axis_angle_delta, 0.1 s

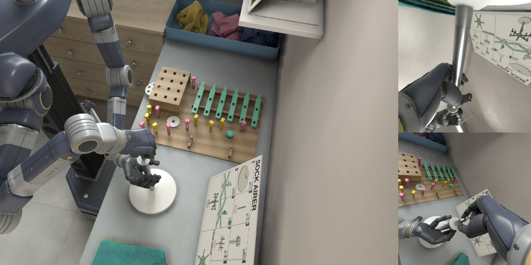R 388 -226 1114, -1 0 -100, 76 65 -1, 6, tips 16 31 124, 16 60 125, 7 44 74, -10 41 65, -22 40 59. L 415 -217 981, 74 13 66, -30 94 15, 29, tips 15 -25 124, 21 -69 125, 4 -69 125, -13 -69 122, -27 -72 109. Base. Camera 623 -575 1893, -10 50 -86, 97 25 3

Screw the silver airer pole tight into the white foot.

right position: 0.0 0.0 0.0; gripper: 0.7; thumb: -0.9 0.0 0.0; index: 0.8 -0.1 0.0; middle: 0.0 0.0 0.0; ring: 0.0 0.0 0.0; little: 0.0 0.0 0.0
left gripper: 3.0; thumb: 0.0 0.0 0.0; index: 0.0 0.0 0.0; middle: 0.0 0.0 0.0; ring: 0.0 0.0 0.0; little: 0.0 0.0 0.0
base: 0.0 0.0 0.0
